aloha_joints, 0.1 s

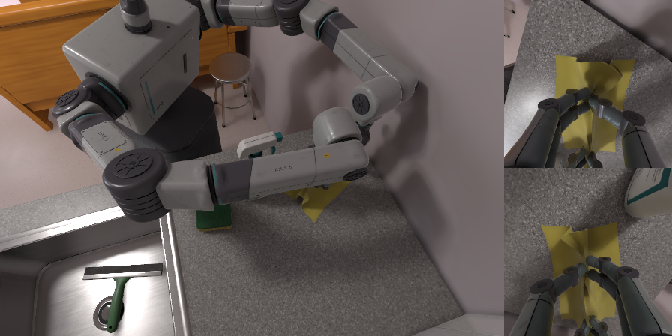R joints 121 22 -106 65 -71 89 59, 666 -88 970, -1 1 -100, -95 32 1, 0, tips 0 -11 145, 12 5 146, -12 6 147. L joints 119 7 -108 44 -68 91 16, 706 31 971, -2 1 -100, 94 -33 -3, 0, tips 0 9 145, 12 -4 146, -12 -3 146. Torso joints 162. Camera 664 -423 1602, -23 41 -88, 88 47 -1
[2.074, 0.126, -1.881, 0.769, -1.185, 1.595, 0.271, 0.00, 0.000, 0.009, 0.145, 0.012, -0.004, 0.146, -0.012, -0.003, 0.146, 2.120, 0.381, -1.858, 1.131, -1.231, 1.549, 1.025, 0.00, 0.000, -0.011, 0.145, 0.012, 0.005, 0.146, -0.012, 0.006, 0.147, 0.162]

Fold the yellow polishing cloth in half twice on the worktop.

[2.079, 0.120, -1.879, 0.757, -1.183, 1.606, 0.265, 0.00, 0.000, -0.003, 0.139, 0.012, 0.006, 0.142, -0.012, 0.006, 0.142, 2.126, 0.380, -1.854, 1.128, -1.229, 1.559, 1.025, 0.00, 0.000, 0.002, 0.140, 0.012, -0.005, 0.142, -0.012, -0.005, 0.142, 0.162]
